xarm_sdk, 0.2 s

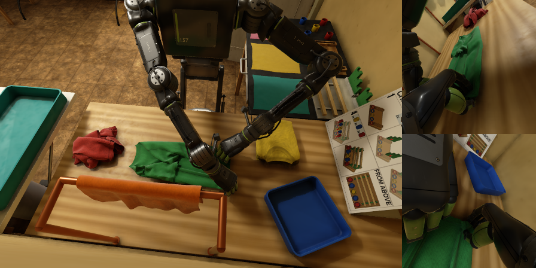R 573 163 14, 4 -5 -100, 31 95 -3, 12, tips 16 37 121, 21 63 124, 4 66 124, -12 64 121, -28 66 109. L 438 167 16, 3 -5 -100, -42 91 -6, 19, tips 15 -32 123, 21 -65 125, 4 -67 125, -13 -64 121, -28 -66 110. Base. Camera 830 92 812, -51 -5 -86, -10 100 0
right.set_servo_cartesian([573.3, 162.7, 14.5, -178.1, 3.1, 162.0])
right.set_gripper_position(110)
right.move_thumb(15.5, 37.1, 121.2)
right.move_index(20.7, 62.9, 124.0)
right.move_middle(4.0, 66.1, 124.2)
right.move_ring(-12.3, 63.7, 121.4)
right.move_little(-28.0, 65.9, 109.2)
left.set_servo_cartesian([437.8, 167.2, 15.7, -176.4, 0.4, -155.3])
left.set_gripper_position(166)
left.move_thumb(15.4, -32.3, 122.9)
left.move_index(21.2, -65.3, 124.8)
left.move_middle(4.2, -66.8, 124.6)
left.move_ring(-12.6, -63.9, 121.5)
left.move_little(-27.7, -66.0, 109.6)
base.move(0.0, 0.0, 0.0)

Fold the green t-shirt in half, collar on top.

right.set_servo_cartesian([573.4, 161.9, 11.4, -178.0, 3.1, 162.1])
right.set_gripper_position(159)
right.move_thumb(15.6, 32.3, 123.1)
right.move_index(20.7, 64.1, 124.5)
right.move_middle(4.0, 66.2, 125.0)
right.move_ring(-12.3, 62.2, 121.4)
right.move_little(-27.5, 64.9, 109.2)
left.set_servo_cartesian([436.5, 167.8, 10.5, -176.9, 0.2, -155.3])
left.set_gripper_position(204)
left.move_thumb(15.3, -27.7, 125.0)
left.move_index(21.2, -67.4, 125.8)
left.move_middle(4.2, -67.8, 125.6)
left.move_ring(-12.6, -62.9, 121.4)
left.move_little(-27.6, -65.1, 109.6)
base.move(0.1, 0.0, 0.0)
